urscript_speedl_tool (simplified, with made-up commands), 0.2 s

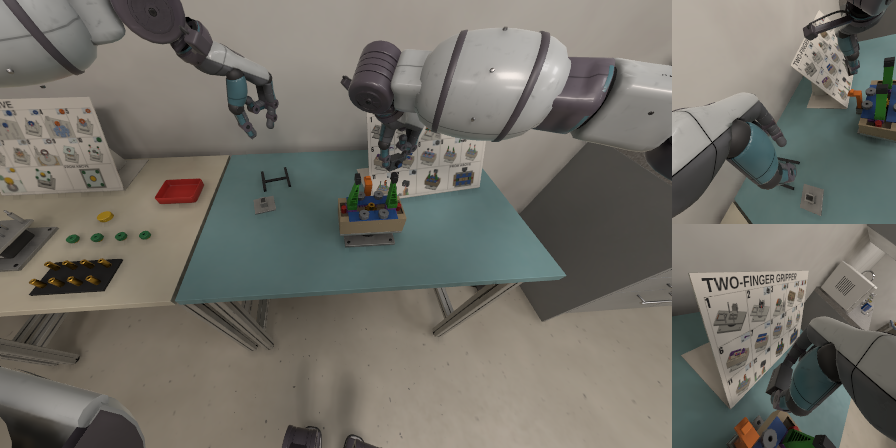R 165 362 532, 2 100 4, 87 -4 49, 24, tips 21 26 153, 22 87 155, 9 55 79. L -179 263 518, 0 100 0, -60 0 -80, 19, tips 21 -31 153, 22 -86 155, 8 -54 92. Base. Head 11 51. Camera 561, 0 77 63, 100 0 0

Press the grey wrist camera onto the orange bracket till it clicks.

right: speedl(in_tool([0.030, -0.123, -0.022, -0.01, -0.06, 0.72]), a=5)
right: rq_move(234)
right: set_thumb([0.000, 0.000, 0.000])
right: set_index([0.000, 0.000, 0.000])
right: set_middle([0.000, 0.000, 0.000])
left: speedl(in_tool([0.000, 0.000, 0.000, 0.00, 0.00, 0.00]), a=5)
left: rq_move(216)
left: set_thumb([0.000, 0.000, 0.000])
left: set_index([0.000, 0.000, 0.000])
left: set_middle([0.000, 0.000, 0.000])
set_base([0.000, 0.000, 0.00])
set_head([0.00, 0.00])
